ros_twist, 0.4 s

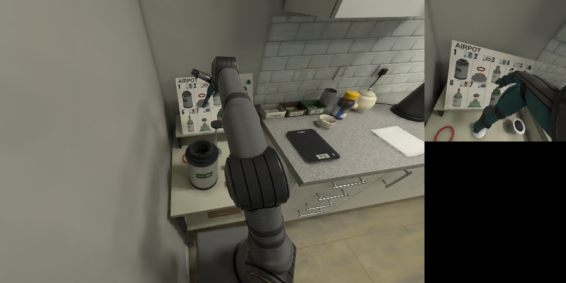R 584 91 1163, 20 37 -91, 89 -47 0, 81, tips 13 -10 103, 18 89 104, 3 89 105. Base. Camera 22 151 1479, 70 -9 -71, -13 -99 0

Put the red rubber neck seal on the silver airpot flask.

twist: {linear: {x: -0.003, y: -0.005, z: 0.001}, angular: {x: -0.01, y: 0.01, z: 0.00}}
gripper: {position: 0.081}
thumb: {thumb_x: 0.000, thumb_y: 0.000, thumb_z: 0.000}
index: {index_x: 0.000, index_y: 0.000, index_z: 0.000}
middle: {middle_x: 0.000, middle_y: 0.000, middle_z: 0.000}
cmd_vel: {linear: {x: 0.033, y: 0.056}, angular: {z: 0.049}}
